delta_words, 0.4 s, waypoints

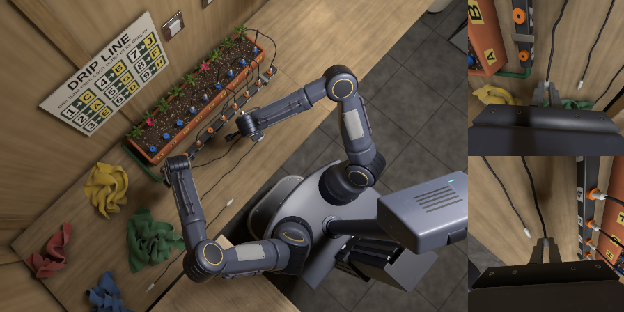R 77 1214 377, 13 95 27, -57 -15 81, 11. L -228 1201 149, -23 97 -12, 71 8 -70, 11. Base. Camera 1307, 0 98 21, 100 0 0

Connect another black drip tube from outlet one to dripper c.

R left 14 up 34 near 27 tipnear 4 cw 14 tipleft 22 close 11 L left 10 up 53 away 46 tipaway 19 ccw 7 tipright 12 close 11 B500500500
